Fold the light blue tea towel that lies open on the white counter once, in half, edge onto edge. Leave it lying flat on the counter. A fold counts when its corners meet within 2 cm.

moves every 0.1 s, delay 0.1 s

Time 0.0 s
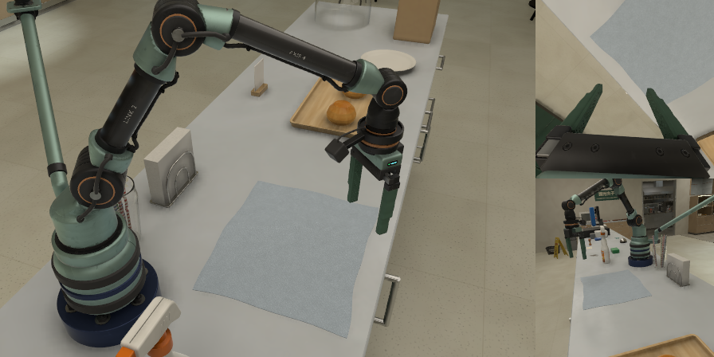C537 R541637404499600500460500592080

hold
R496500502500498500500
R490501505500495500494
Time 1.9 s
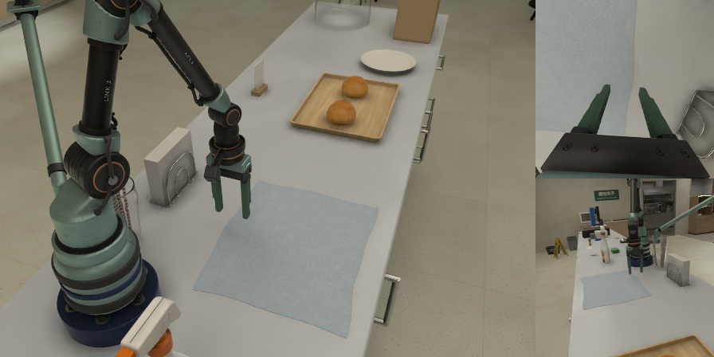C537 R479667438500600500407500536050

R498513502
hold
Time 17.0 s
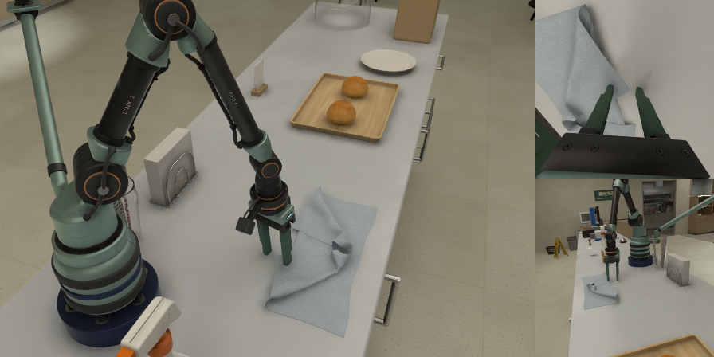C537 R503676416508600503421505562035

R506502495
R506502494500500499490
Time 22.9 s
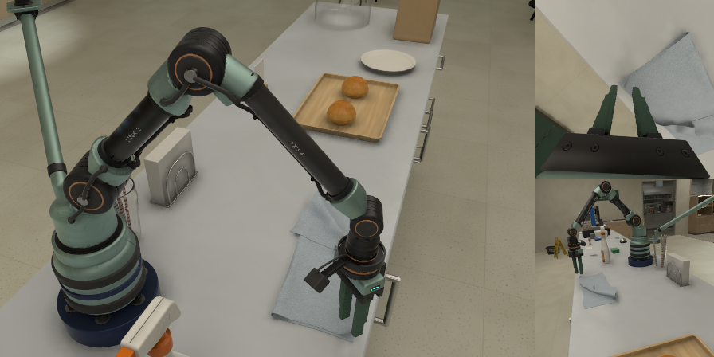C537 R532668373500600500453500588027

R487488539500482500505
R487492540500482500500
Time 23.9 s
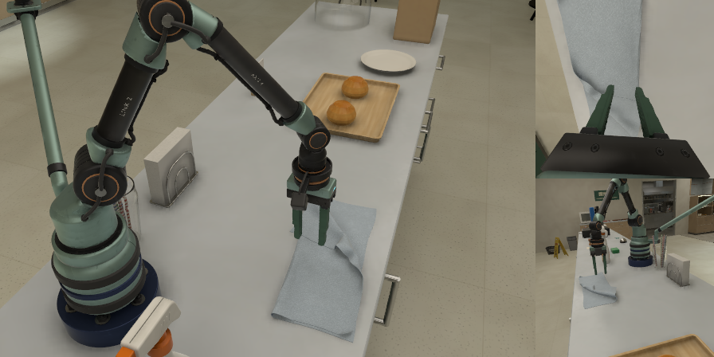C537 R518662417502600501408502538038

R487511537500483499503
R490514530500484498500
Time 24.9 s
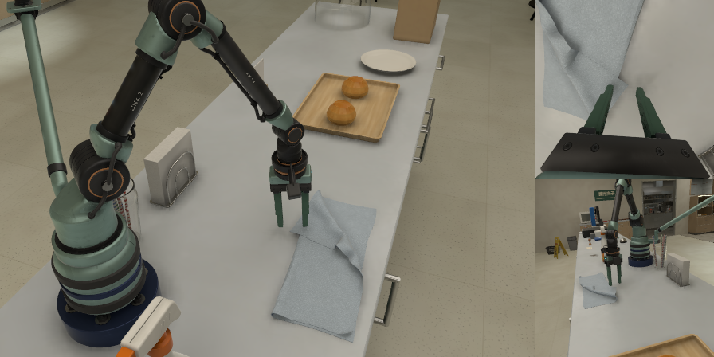C537 R512672436506600503400505505041

R500502499
R501504499
R501505500
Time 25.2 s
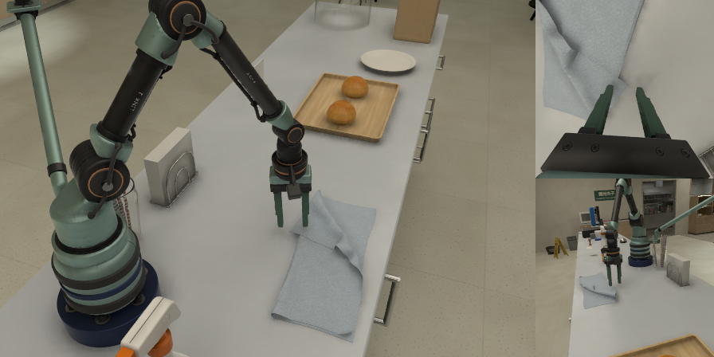C537 R512672436506600503400505505041

R501506500
R500506500
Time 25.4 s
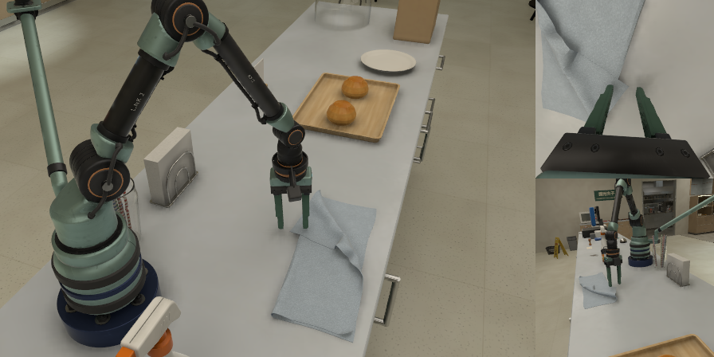C537 R512673436505600503400505505041

R500505500
R500505500
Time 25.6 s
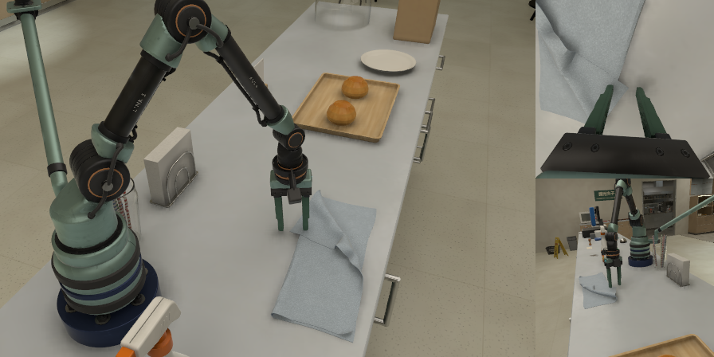C537 R512674436505600503400505505041

R500505500
R500505500
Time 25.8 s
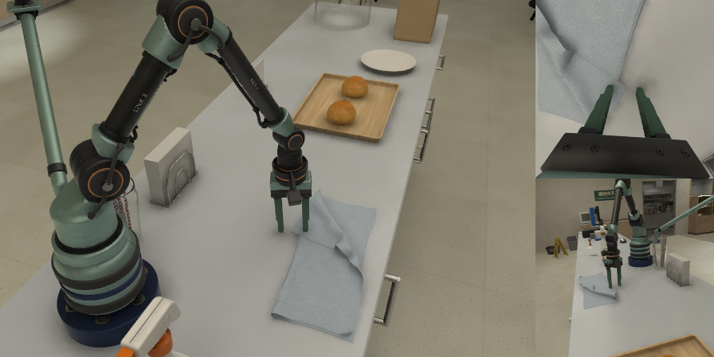C537 R512676436505600503400505505041

R500505500
R500500500
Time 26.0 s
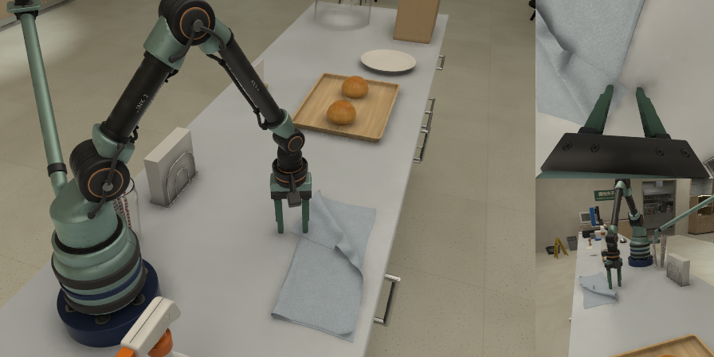C537 R512676436505600503400505505041

hold
hold
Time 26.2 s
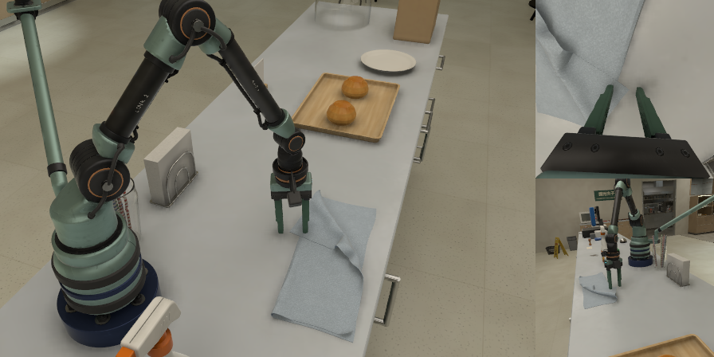C537 R512676436505600503400505505041

hold
hold
hold
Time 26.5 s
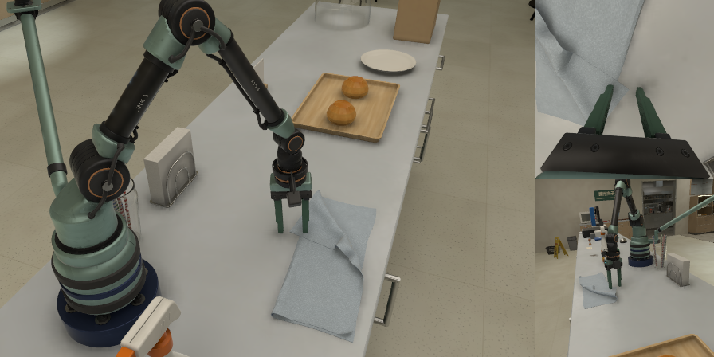C537 R512676436505600503400505505041

R501501500
R503502500500500500490
R505502500
R507502500500500499481
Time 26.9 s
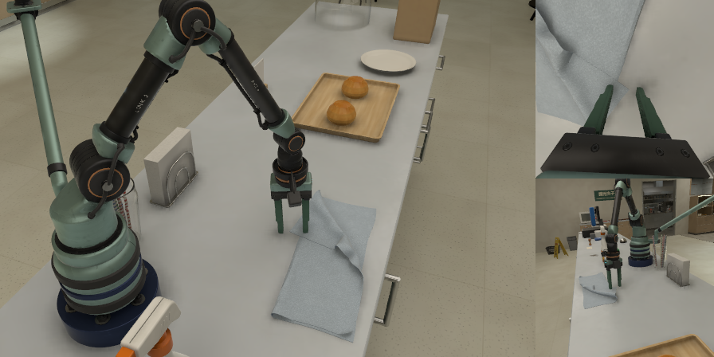C537 R512676436505600503400505505042

R506502499
R505502499500500500490
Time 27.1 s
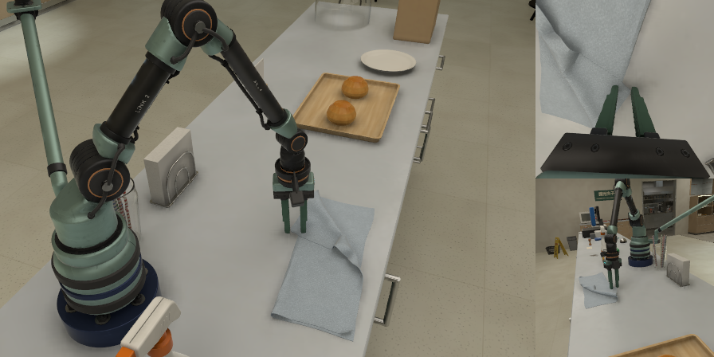C537 R513676436505600503400505505022

R505502499
R504502499500500500495
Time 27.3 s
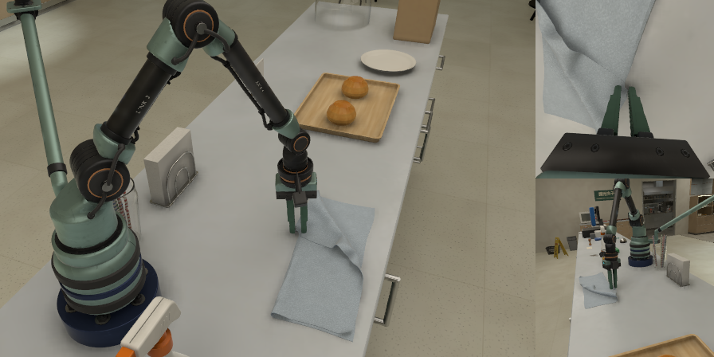C537 R515676436506600503400505505012

R504502500
R503502500500500500495
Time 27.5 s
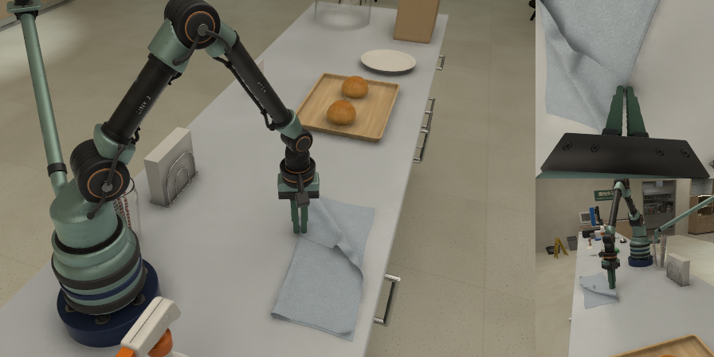C537 R516676435506600503400506505005

hold
R500501500
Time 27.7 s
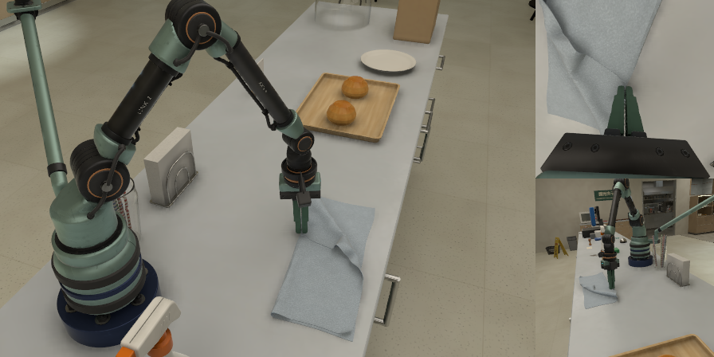C537 R516676435506600503400506505002

R499497500
R499491500
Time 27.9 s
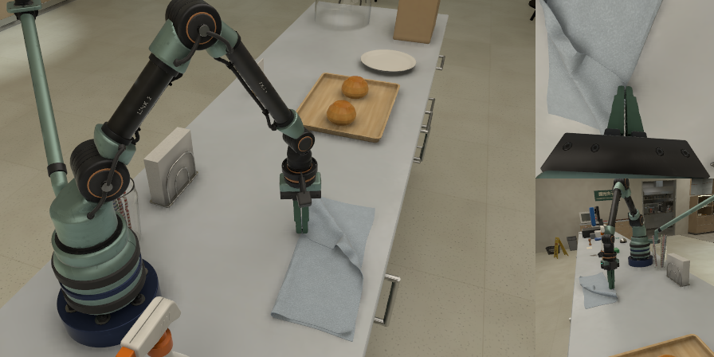C537 R517676435506600503400506505002

R500485500
R500483500
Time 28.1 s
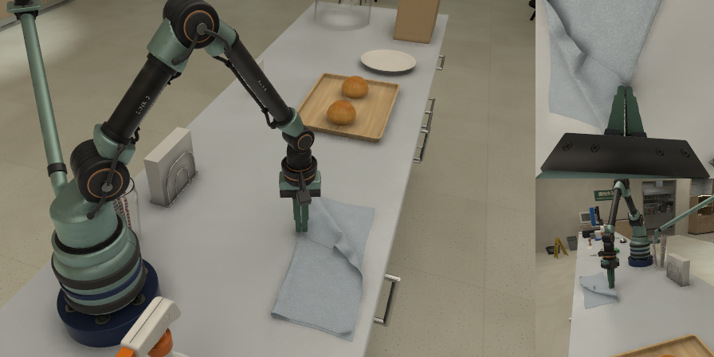C537 R516674435506600503400506505002

R500489500
hold
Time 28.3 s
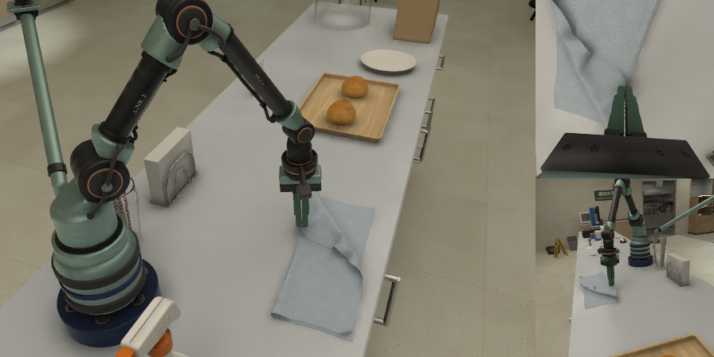C537 R516670435506600503400506505002

hold
hold
